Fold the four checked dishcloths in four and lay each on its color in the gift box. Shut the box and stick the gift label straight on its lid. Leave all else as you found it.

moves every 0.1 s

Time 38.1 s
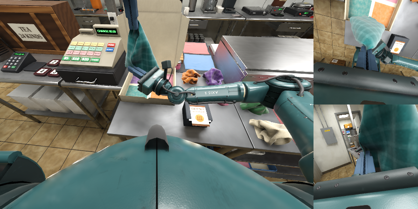C552 R473560344418483555556500583002e591556303 L482528346500600500600500490002e428493299 E500552

hold
hold
hold
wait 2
R503494499497498494500 L493504501500507500500
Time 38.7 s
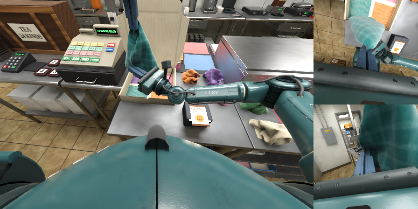C552 R473560344418484555555500583002e591556303 L482528346500600500599500489002e427493299 E500552

R506489498494496488500 L485508501500514500500
R508487497493495486500 L482510501500517499500
R509487497493495486500 L482510500500518499500
R510487498493495486500 L483509500500518500500
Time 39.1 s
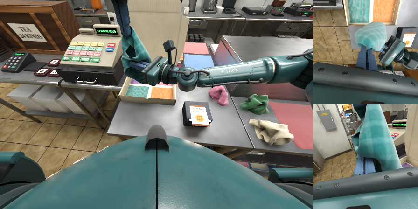C552 R477554343413506549549498587002e596535303 L474533346501600500593499464002e420496299 E500552

R510487498493495486500 L482509501500517501500
R510487498493496486500 L482510501500517500500
R510487498493496486500 L483511501500517500500
R510486498493495486500 L483510501500517500500
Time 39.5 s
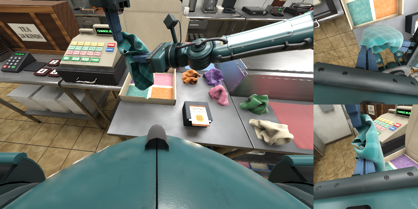C552 R482549342414529541542498591002e596510298 L467537347500600500581500441002e413500299 E500552

R510485498493495486500 L484510501500517500500
R510486498493495486500 L483511500500517500500
R510488498493496486500 L484511500500516500500
R507493498496498491500 L490507500500510500500
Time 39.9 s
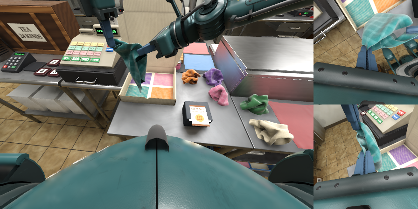C552 R486543341419549532536499593002e590489288 L460542347501600500565500424002e407504298 E500552

R502497499499499497500
hold
hold
R500500500
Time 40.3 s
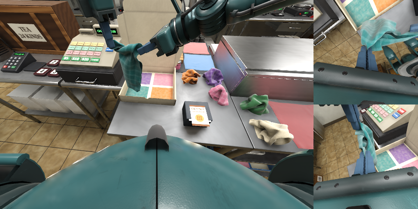C552 R486543341419550531536499593002e588487286 L460542347500600500564500423002e406504298 E500552

R500500500
hold
hold
hold
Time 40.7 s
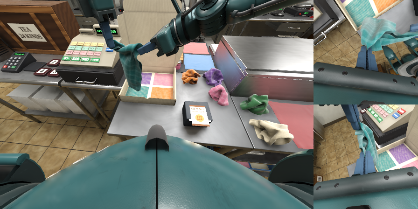C552 R486543341419550531536499593002e588487286 L460542347500600500564500423002e406504298 E500552

hold
L500500500500501500538
hold
hold
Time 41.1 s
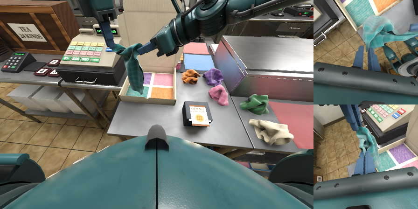C552 R486543341419550531536499593002e589487286 L460542347500600500563500423016e406504298 E500552

hold
hold
hold
hold
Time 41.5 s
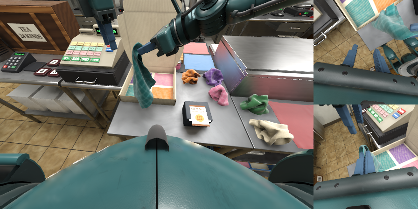C552 R486543341419550531536499593002e589487286 L460542347500600500563500423040e406504298 E500552

hold
hold
R502498498498498496500 L495504499502505496500e488502494
R504496497497497491500 L490508498504511491500
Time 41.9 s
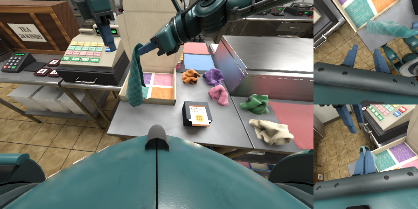C552 R487542341421554529534500594002e587486285 L458543347504600502559499419040e404505297 E500552

R505494496497496488500 L488509496504513489500
R505495496497496488500 L489509496504513489500
R506495497497496489500 L490508496504513489500
R506494497497496489500 L489508496504513489500
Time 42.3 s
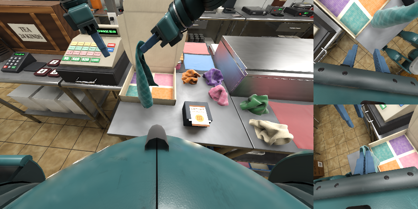C552 R489540339430568522528499596002e580477280 L454547345522597505541496409040e392512291 E500552

R505493496497496489500e488492494 L489508496504513489500
R505494496497496489500e491496497 L489509496505513489500
R506495497497496489500e492498500 L489509496504513489500
R506494497497496489500e492499502 L489507495504513489500
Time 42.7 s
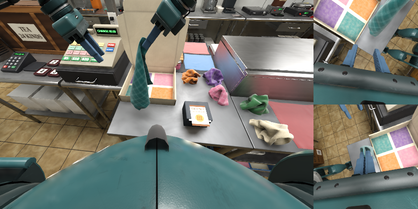C552 R491537338440578515523499597002e576475278 L450550344537593506524496403040e383519285 E500552

R505494497497497489500e493500503 L489507495504513489500
R505495497497497489500e493501504 L489508495504512489490
R504496498498497491500e493501504 L494511495504506487500
R502497499498498493500e494501504 L499513494503501484500
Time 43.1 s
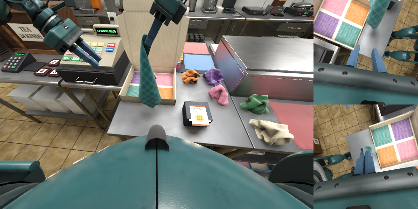C552 R493535337453588509518500598002e573475280 L446555341556583505509500400030e377526278 E500552

R501498499499498494500 L501513493503498483500
R501497500499498494500e495501503 L502513494503497483500
R501496500499498494500 L502513494502497483500
R501497500499499495500e495502504 L501512494502497483500
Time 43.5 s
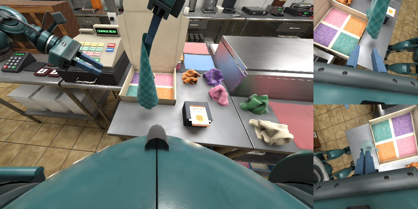C552 R494533337461592506516500599002e570475281 L446560339575565510513501401030e371534268 E500552

R501498499500499495500 L500512494503498483500
R502498499499498494500e495502503 L500511494503498483500
R502497500499498494500 L500511494503497483500
R502497500499499494500 L500512494503497483500
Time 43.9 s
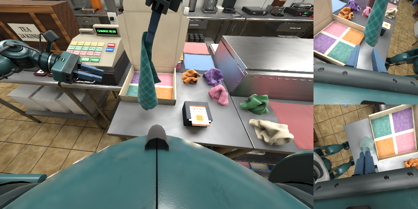C552 R495532336468595505514500599002e567476283 L447565337587546516517502401030e368539259 E500552

R501496499500498494500 L499513494502498483500
R501496499500498495500 L498513494502498483500
R501497499499498495500 L499512495503497483500
R502497500499499494500e493502504 L499512495503497483500
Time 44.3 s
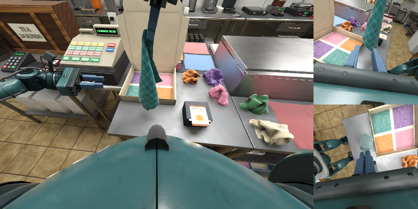C552 R495531336477597503511500599002e563475283 L446571334596519521521500402030e367542254 E500552

R501497500499499494500 L498512494503498483500
R501497500499499495500e494503505 L498511495503498484500
R500499500499499497500 L499506497502498490500
R501500500
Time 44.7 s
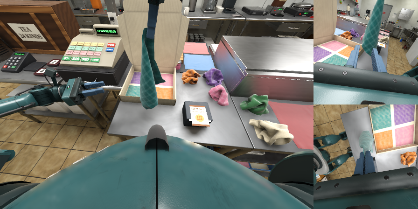C552 R495530336483599501510500599002e561476285 L445575332597500524524499403030e367545254 E500552

hold
hold
hold
hold
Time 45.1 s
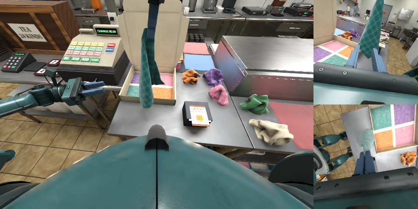C552 R496530336483598502510500599002e561476285 L445575332597500524524499403030e367545254 E500552

hold
hold
hold
hold
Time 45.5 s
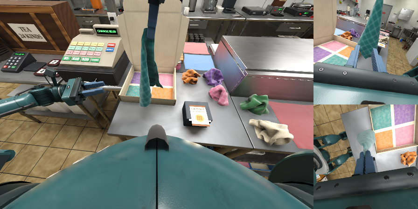C552 R496530336483598502510500599002e561476285 L445574332597500524524499403030e367545254 E500552

hold
hold
hold
hold
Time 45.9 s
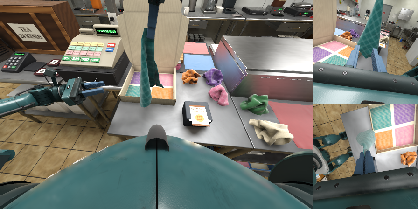C552 R496530336483598502510500599002e561476285 L445574332597500524524499403030e367545254 E500552

hold
hold
hold
hold
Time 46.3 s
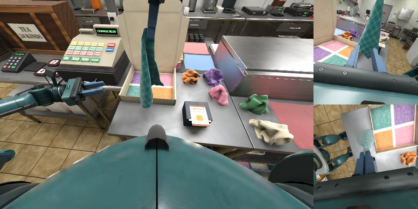C552 R496530336483598502510500599002e561476285 L445574332597500524524499403030e367545254 E500552

hold
hold
hold
hold
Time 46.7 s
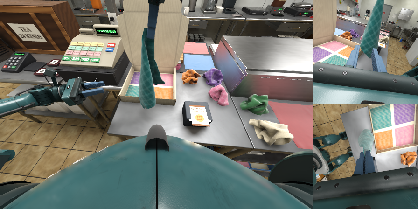C552 R496530336483598502510500599002e561476285 L445574332597500524524499403030e367545254 E500552

hold
hold
hold
hold
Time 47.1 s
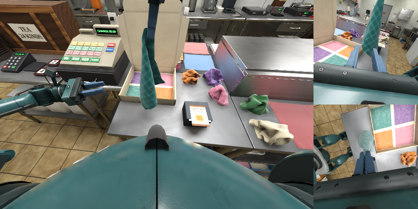C552 R496530336483598502510500599002e561476285 L445574332597500524524499403030e367545254 E500552

hold
hold
hold
hold
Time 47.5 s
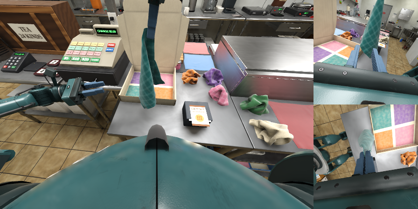C552 R496530336483598502510500599002e561476285 L445574332597500524524499403030e367545254 E500552

hold
hold
hold
hold
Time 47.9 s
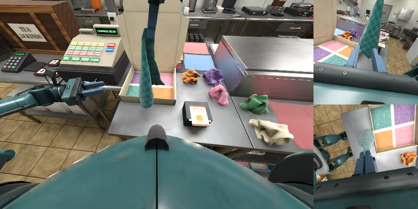C552 R496530336483598502510500599002e561476285 L445574332597500524524499403030e367545254 E500552

hold
hold
hold
hold
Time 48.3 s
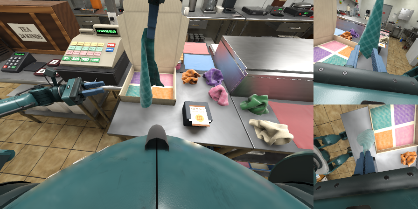C552 R496530336483598502510500599002e561476285 L445574332597500524524499403030e367545254 E500552

hold
hold
hold
hold
R502501502501497495500
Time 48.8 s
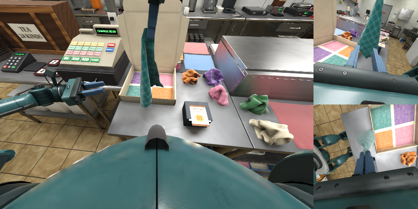C552 R496530336483598502510500599002e561476285 L445574332597500524524499403030e367545254 E500552

R505501504503494490500
R505502505503493488500
R506502504503494488500
R507502504503494489500
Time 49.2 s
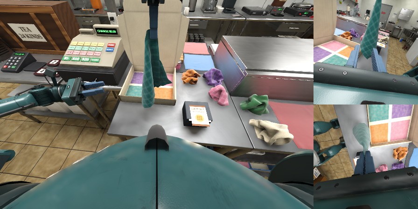C552 R498531338501600505500495600002e555476285 L445574332597500524524499403030e367545254 E500552

R506501504503494489500
R505501505503494488500
R505501504503493488500
R505501504503493489500
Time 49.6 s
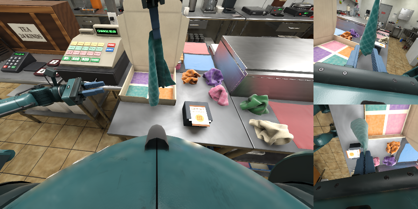C552 R500531340517598510489492599002e549477285 L445575332597500524524499403030e367545254 E500552

R506500505504494489500e492504503
R506500505503494488500
R506500505503494489500
R505501505503493489500
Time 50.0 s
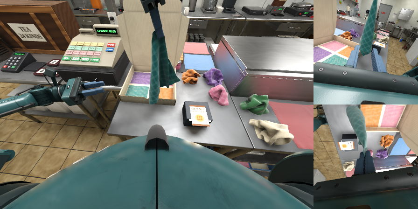C552 R503531342532593517478490597002e545478285 L445574332597500524524499403030e367545253 E500552

R506500505503493488500
R505500506503494488500
R505500506503494489500
R505500505503494489500e495504503
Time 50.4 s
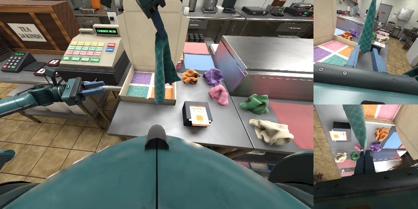C552 R505531344546586524467491594002e540478284 L445574332597500524524499403030e367545254 E500552

R505499505503494489500e496504504
R505500506503493489500
R505500505503493488500
R504500504503494488500e494502500
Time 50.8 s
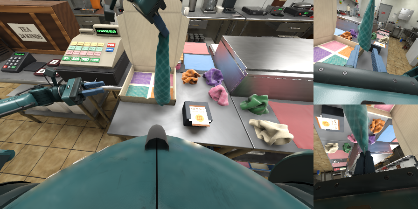C552 R507531346557575533457493590002e537479285 L445574332597500524524499403030e367545254 E500552

R504499505503494489500e497504504
R505500505503493489500e497503502
R505499505503493489500
R504499505503494489500
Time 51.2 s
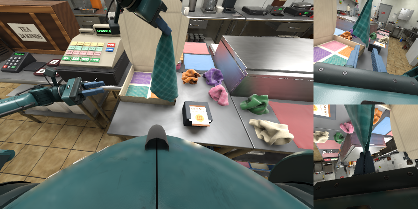C552 R509531348565564542448497585002e536480285 L445574332597500524524499403030e367545254 E500552

R503499505503494489500
R502500503502496493500
hold
hold
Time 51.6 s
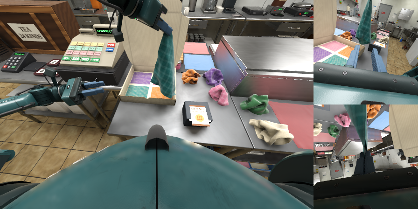C552 R510531349568557546444500583002e534480284 L445574332597500524524499403030e367545254 E500552

hold
hold
hold
hold
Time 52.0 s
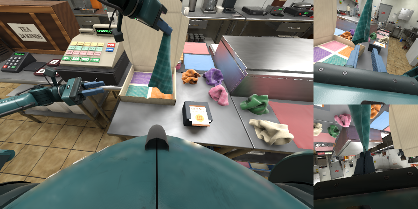C552 R510531349568557546444500583002e534480284 L445574332597500524524499403030e367545254 E500552

hold
hold
hold
hold
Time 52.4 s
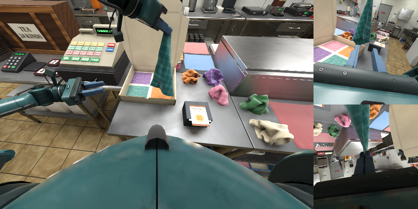C552 R510531349568557546444500583002e534480284 L445574332597500524524499403030e367545254 E500552

hold
hold
hold
hold
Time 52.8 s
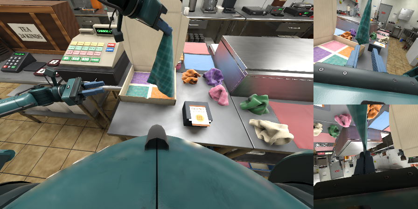C552 R510531349568557546444500583002e534480284 L445574332597500524524499403030e367545254 E500552

hold
hold
hold
hold
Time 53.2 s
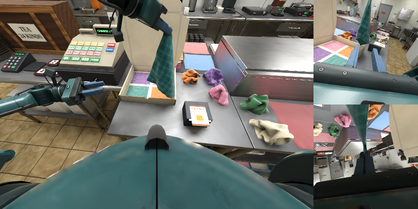C552 R510531349568557546444500583002e534480284 L445574332597500524524499403030e367545254 E500552

hold
hold
hold
hold
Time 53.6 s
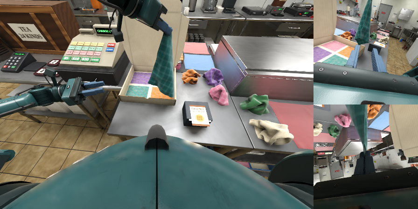C552 R510531349568557546444500583002e534480284 L445574332597500524524499403030e367545254 E500552

hold
hold
hold
hold
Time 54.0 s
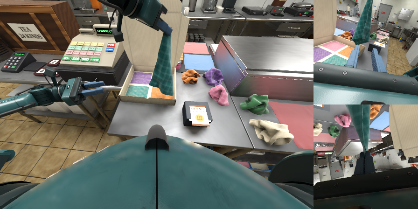C552 R510531349568557546444500583002e534480284 L445574332597500524524499403030e367545254 E500552

hold
hold
hold
hold
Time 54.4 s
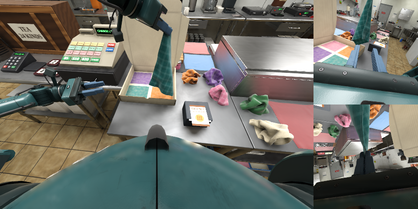C552 R510531349568557546444500583002e534480284 L445574332597500524524499403030e367545254 E500552

hold
hold
hold
hold
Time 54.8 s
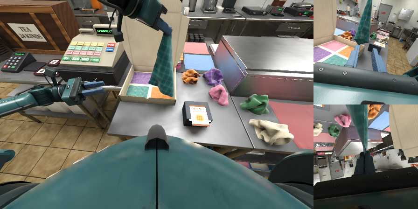C552 R510531349568557546444500583002e534480284 L445574332597500524524499403030e367545254 E500552

hold
hold
hold
hold
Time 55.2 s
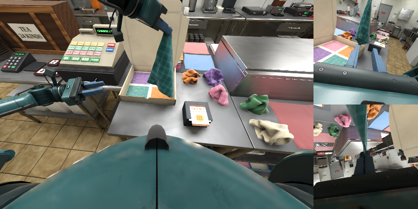C552 R510531349568557546444500583002e534480284 L445574332597500524524499403030e367545254 E500552

hold
hold
hold
hold
hold
